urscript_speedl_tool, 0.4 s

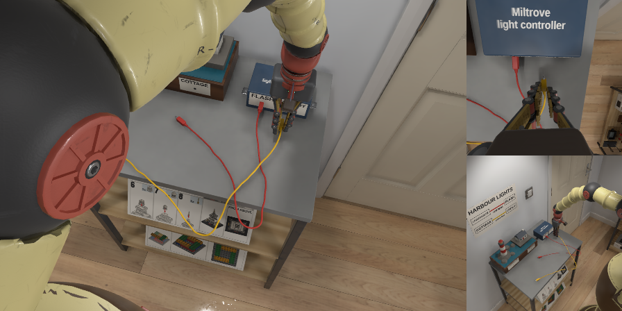R 147 734 544, -1 100 -1, 98 1 -18, 11. Base. Camera 789, 3 85 52, 100 -3 0

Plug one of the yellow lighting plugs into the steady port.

speedl(in_tool([0.048, 0.036, 0.014, 0.01, 0.00, 0.10]), a=5)
rq_move(255)
set_base([0.000, 0.000, 0.000])
